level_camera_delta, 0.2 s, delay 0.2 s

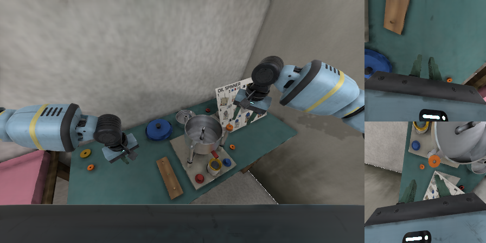R 253 374 356, 0 100 0, -85 0 52, 47. L -229 501 236, 0 100 0, -78 0 -63, 18. Base. Camera 634, 0 74 67, 100 0 0

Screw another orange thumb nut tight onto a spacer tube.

R524537507500442499500 L500500500 B500500500
